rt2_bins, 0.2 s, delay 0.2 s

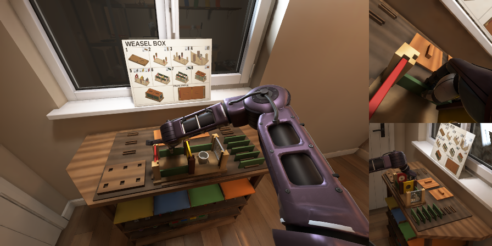R 540 -48 68, -2 1 -100, 98 -18 -2, 4, tips 12 28 105, 20 44 106, 5 47 106, -8 35 50, -18 34 45. Base. Head -12 36. Camera 137 -20 510, 79 -17 -59, -21 -98 0

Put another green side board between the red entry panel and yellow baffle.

0 128 128 128 128 128 128 192 128 126 128 128 134 127 128 130 128 128 128 130 128 127 130 128 128 128 128 128
